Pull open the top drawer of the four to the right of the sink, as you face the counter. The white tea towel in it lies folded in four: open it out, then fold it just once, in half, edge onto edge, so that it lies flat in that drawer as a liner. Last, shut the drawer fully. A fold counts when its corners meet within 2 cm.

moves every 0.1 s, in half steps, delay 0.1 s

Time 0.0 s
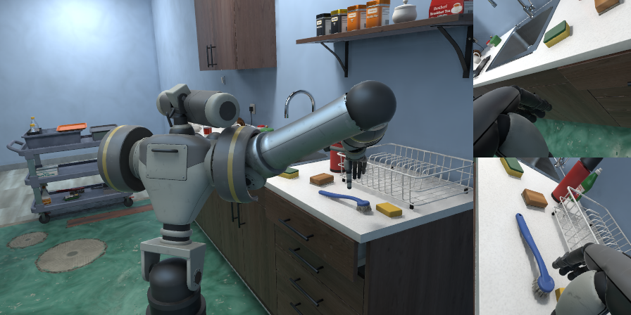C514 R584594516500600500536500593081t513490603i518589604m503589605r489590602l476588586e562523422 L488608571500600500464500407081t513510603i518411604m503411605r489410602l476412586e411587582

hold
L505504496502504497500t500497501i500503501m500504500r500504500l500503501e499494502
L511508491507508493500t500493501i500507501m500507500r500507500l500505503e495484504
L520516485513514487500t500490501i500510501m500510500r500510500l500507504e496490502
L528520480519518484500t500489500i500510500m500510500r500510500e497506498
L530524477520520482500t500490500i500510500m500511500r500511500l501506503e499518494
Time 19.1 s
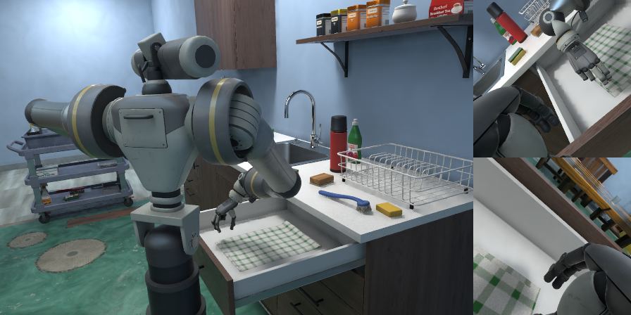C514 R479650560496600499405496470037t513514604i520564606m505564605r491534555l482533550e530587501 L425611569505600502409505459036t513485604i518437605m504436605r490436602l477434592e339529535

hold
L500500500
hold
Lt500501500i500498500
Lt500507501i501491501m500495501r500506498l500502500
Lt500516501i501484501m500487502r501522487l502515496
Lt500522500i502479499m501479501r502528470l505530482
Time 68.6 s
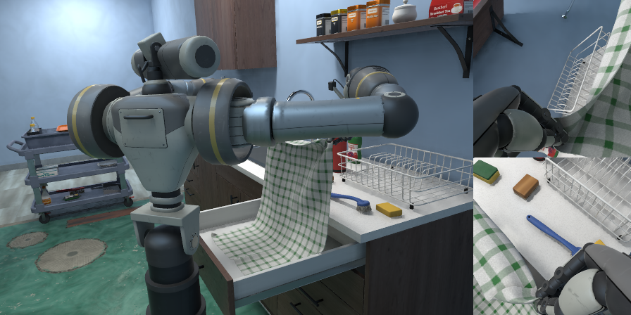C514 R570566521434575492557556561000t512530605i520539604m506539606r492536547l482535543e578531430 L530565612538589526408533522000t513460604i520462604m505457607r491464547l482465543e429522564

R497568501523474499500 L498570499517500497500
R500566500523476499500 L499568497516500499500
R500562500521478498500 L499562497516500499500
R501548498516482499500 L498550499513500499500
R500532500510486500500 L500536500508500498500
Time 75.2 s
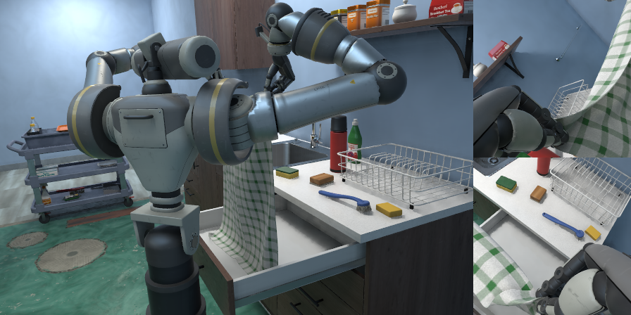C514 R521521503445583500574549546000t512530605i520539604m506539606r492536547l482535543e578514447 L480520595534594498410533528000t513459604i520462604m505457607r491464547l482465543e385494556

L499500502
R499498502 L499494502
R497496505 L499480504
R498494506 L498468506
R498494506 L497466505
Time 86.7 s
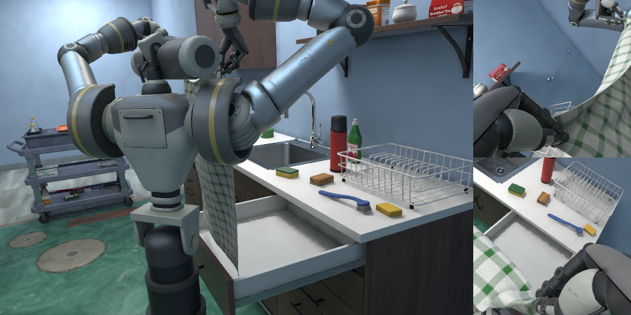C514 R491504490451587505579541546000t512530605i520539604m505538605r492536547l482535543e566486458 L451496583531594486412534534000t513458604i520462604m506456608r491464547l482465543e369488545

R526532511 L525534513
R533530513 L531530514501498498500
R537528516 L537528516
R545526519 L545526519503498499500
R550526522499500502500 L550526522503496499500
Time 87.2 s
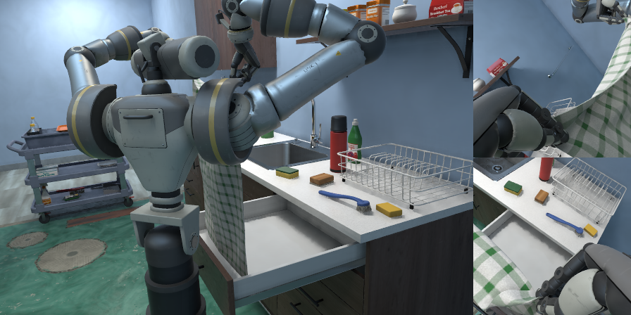C514 R500513494451587505579541546000t512530605i520539604m505538605r492536547l482535543e572496455 L459505587532594487412534533000t513458604i520462604m506457608r491464547l482465543e375490550

R553528525498498503500 L553526522504496498500
R556530524497498505500 L553528522507494497500
R560534526498500506500 L558536525508492498500
R564542527498498506500 L564542527508492498500
R569546530498498506500 L568546528507494497500
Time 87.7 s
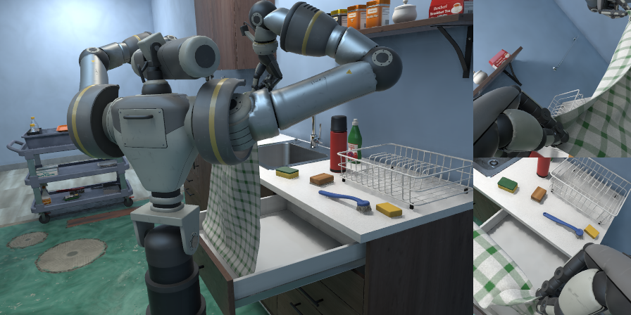C514 R516522501447585502576546546000t512530605i520539604m505538605r492536547l482535543e578512445 L475513593533594494411534530000t513458604i520462604m506457608r491464547l482465543e385492555

R569548530498498506500 L567548529507492497500
R568548532497498505500 L567548529508492498500
R567548529497500505500 L567548529508492498500
R569550530498500506500 L567548529507492497500e559514514
R569550530498498506500 L567548529507492497500e560518512
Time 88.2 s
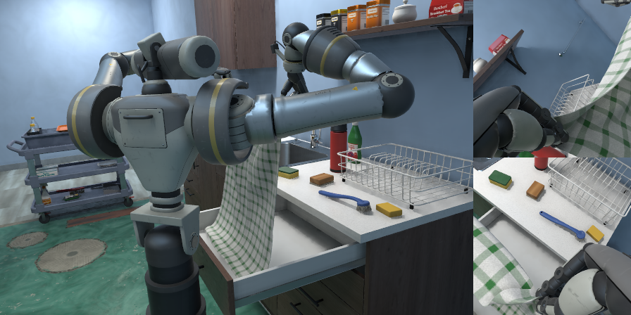C514 R534535509442582499572552546000t512530605i520539604m505538605r492536547l482535543e579523436 L494527601535594502410533526000t513458604i521462604m506457608r491464547l482465543e401496560

R569548530497498508500 L568548528508492498500
R569548530497498508500 L567550529508492498500
R569548530497498505500 L567548529509492497500
R569548530497500505500 L568548528509492497500
R568548532498500506500 L568548528508492498500
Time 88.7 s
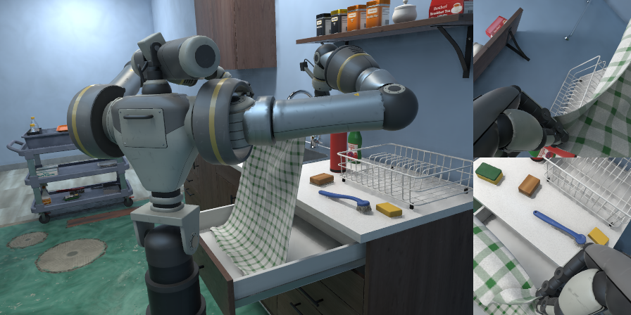C514 R554549517437577495567558546000t512530605i520539604m505538605r492536547l482535543e579527434 L513540610536592511408533522000t514458604i521462604m506457608r491464547l482465543e419505562

R566550531499498504500 L566550528508492498500
R556556524504492505500 L556556524509494497500
R541562518509486504500 L542562517514496497500
R522566510517480500500 L522566508517496497500
R506568502521474498500 L506568502517498497500
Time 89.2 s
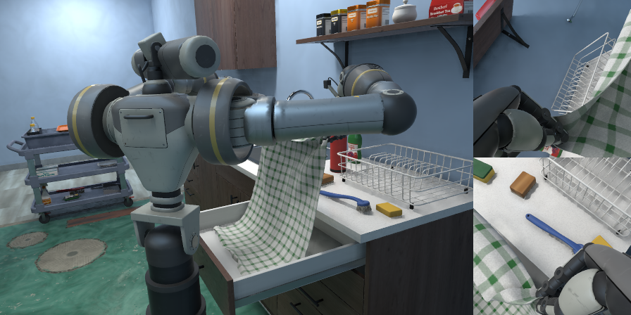C514 R568564524434574492560559553000t512530605i520539604m505538605r492536547l482535543e579530435 L528555616537590522408533520000t514458604i521462604m506457607r491464547l482465543e432517562

R498568499524472497500 L498570499518500498500
R498568499526474498500 L499570497518500498500
R500566500523474499500 L498568499517500497500
R500562500521474498500 L499562497516500499500
R500550500518480498500 L498550499513500499500
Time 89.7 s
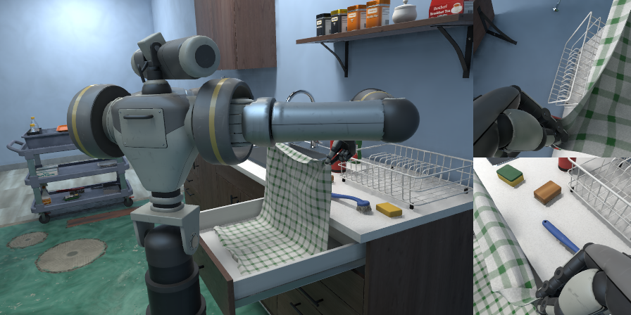C514 R569583524437577492544544578000t512530605i520539604m505538605r492536547l482535543e578533430 L528574616539584537409532525000t514458604i521462604m506457607r491464547l482465543e428527565

R499534497513486499500 L500536500510500500500
R499518497507494500500 L500518500
hold
R500500500500500500500
hold
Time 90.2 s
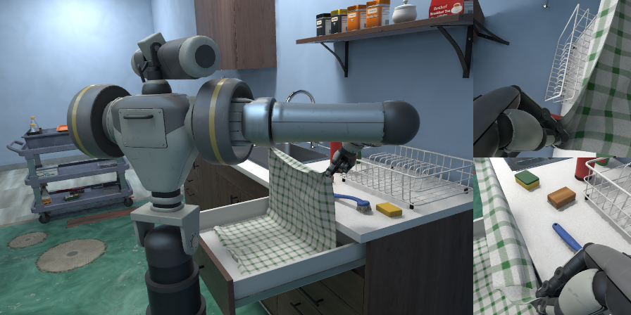C514 R569589524438578493538537585000t512530605i520539604m505538605r492536547l482535543e578534430 L528581616539582542409530527000t514459604i521462604m506457607r491464547l482465543e427530565

hold
hold
hold
hold
hold
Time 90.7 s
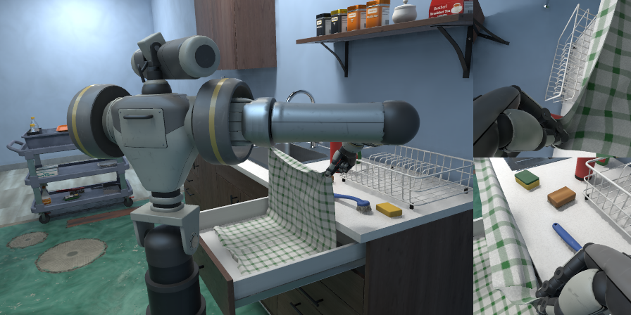C514 R569589524438578493538537585000t512530605i520539604m505538605r492536547l482535543e578534430 L528581616539582541409530527000t514459604i521462604m506457607r491464547l482465543e427530565

hold
hold
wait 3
R503520499 L502520501
R504540501 L504542501
R504550501500496500500 L504554501
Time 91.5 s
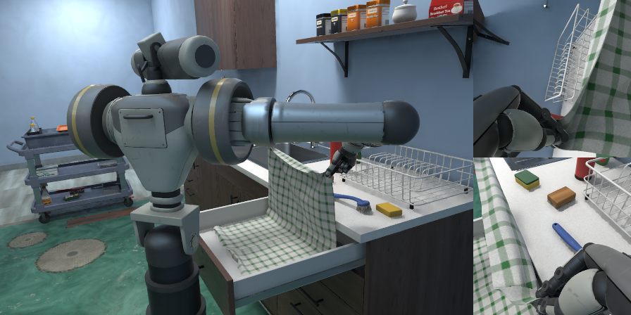C514 R569592524438578493538537585000t512530605i520539604m505538605r492536547l482535543e578534431 L528584616539582541409530527000t514459604i521462604m506457607r491464547l482465543e429534565

R501550498503492499500 L500550500499500502500
R495540494506482499500 L492542494497502505500
R487530491507472500500e504500515 L484532489494504508500
R482526490507468500500 L479526488493506510500
R481522492508466498500 L478524490492506512500
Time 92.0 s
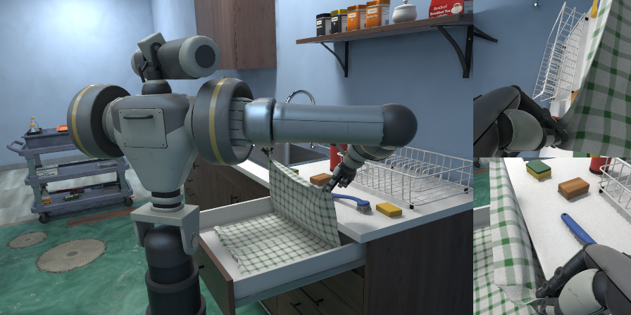C514 R567603523440579487523533592000t512530605i520539604m505538605r492536547l482535543e579536434 L526595614537585538408527528000t514458604i521462604m506457607r491464547l482465543e429539564

R481524489508466498500 L478524490494506513500
R481522489510466500500 L479524488494506513500
R481524489508466498500 L478524490492506512500
R481524489508464498500 L477524491492506512500
R481524489508464498500 L475526490492506512500
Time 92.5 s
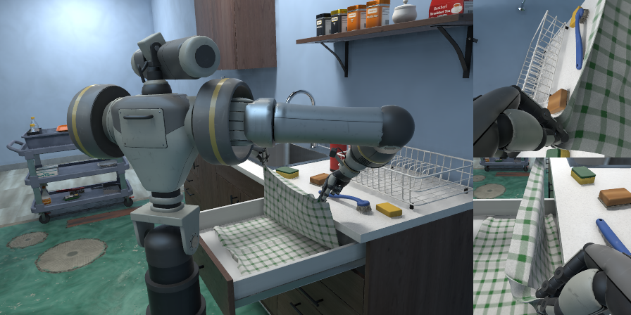C514 R562610520447581475493525597000t512530605i520539605m505538605r492536547l482535543e579538438 L520602610529591530407519533000t514458604i521462604m506457607r491464547l482465543e429538564

R479524488508464498500 L476526489493506510500
R479524488508466498500 L476528489495506511500
R479526488510466500500 L475530490495506511500
R477528487510464500500 L475530490495506511500
R476530486508464498500 L474532489497506512500
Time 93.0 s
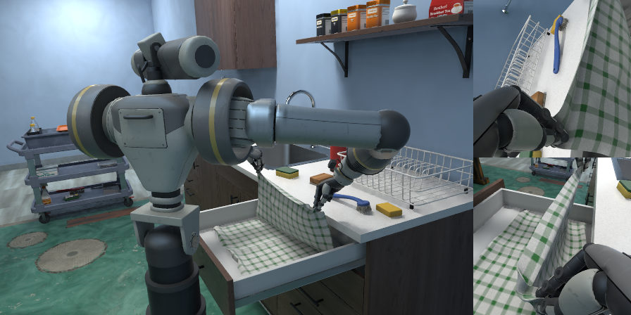C514 R557617517458585467462517591000t512530605i520539605m505539605r492536547l482535543e579542443 L514610607521595522408512537000t514458604i521462604m506456608r491464547l482465543e428540564

R476530486508466498500 L472536488498508511500
R474532485509466497500 L470538487498508511500
R474534485509464497500 L470540487499508509500
R472536484509464497500 L470542487500510510500
R472538484511466498500 L470544487500510510500
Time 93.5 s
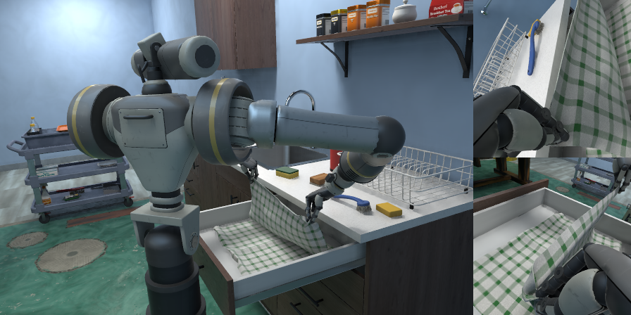C514 R550626513472589463434510575000t512530605i520539605m505538605r492536547l482535543e579546448 L506620602513597519410504544000t515456603i521461605m506456608r491464547l482465543e426543564

R471540482510466500500e497514522 L470544487500510510500
R471540482509466497500 L469544486500510510500e489526498
R471538482509466497500 L469544488502510508500e489526498
R471538482509464497500 L469546486502510508500e492526497
R471538482509464497500 L469546486500510510500e491528496
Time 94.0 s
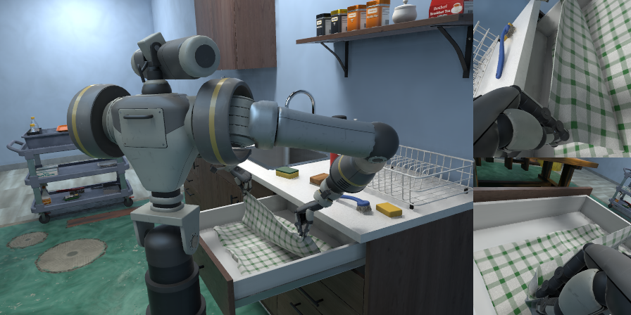C514 R543636509485593465414505551000t512530605i520539605m505538605r492536547l482535543e578550454 L498633598507598518415496553000t515456603i521460605m505456608r491464547l482465543e424549564

R471540482511466498500 L469546486499510509500
R471540482511466498500 L470544487500510507500
R472536484509468497500 L472542488502510508500
R474534485509470497500 L473540486502510508500
R480528486508476498500 L479532488500508507500
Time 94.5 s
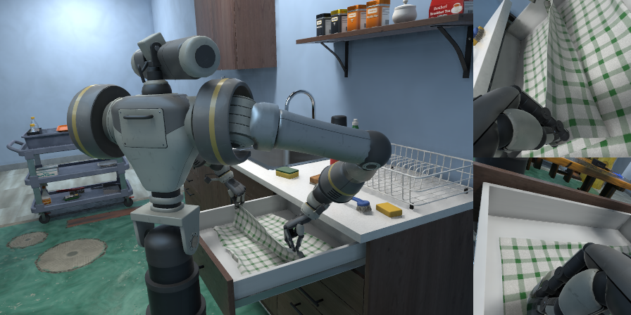C514 R535647505497596472402503522000t512530605i520539605m505538605r492536547l482535543e576556458 L489645594501598518422489561000t515455603i522460605m505456608r491464547l482465543e423556562

R485520490506482499500 L486524493501504506500
R495510494501490498500 L492512497
R499504497
hold
hold
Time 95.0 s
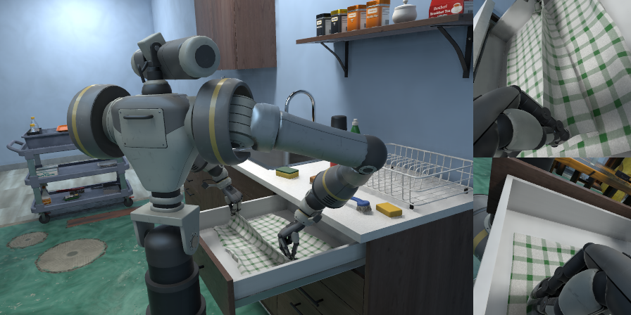C514 R533651504501597476401503511000t512530605i520539605m505538605r492536547l482535543e575557460 L486649592498598518424487563000t515455603i522460605m505456608r491464547l482465543e423557562

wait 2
R498500499500500500500
R488500492502494501500 L505500503501496498500
R476500486502488501500 L511502505502490497500
R466502482502484501500 L514502505503486495500
R465504481503484502500 L515502506503484495500
R465504481503482502500 L515502506504484498500
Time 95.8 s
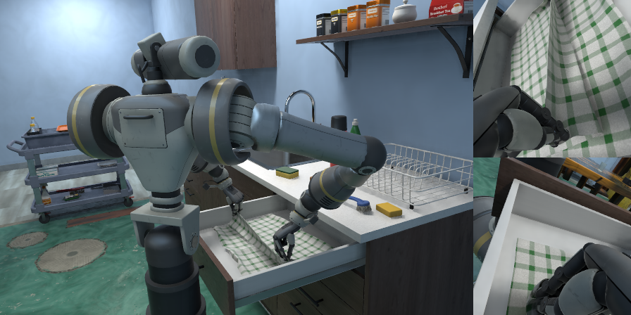C514 R527651501502597478400502501000t512530605i520539605m505538605r492536547l482535543e575559460 L489650593499598520419488557000t515455603i522460605m505456608r491464547l482465543e423558562

R463504480502482501500e497502512 L517502504504484498500
R465504481502484501500e496502517 L517502507505484496500
R466506482502486501500 L514506507503482495500
R469508481502488501500 L514508507503482495500
R474512482502488501500 L516510509505484496500e503514495
